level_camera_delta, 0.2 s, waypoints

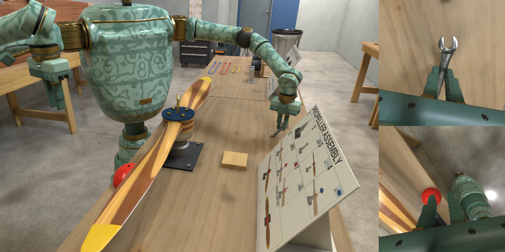R -354 265 671, 0 100 0, -84 0 55, 21. L 395 509 1026, 0 100 2, 80 1 -61, 13. Base. Camera 1433, 0 44 90, 100 0 0

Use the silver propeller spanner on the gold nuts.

R500500500 L499534500500476499493 B500500500
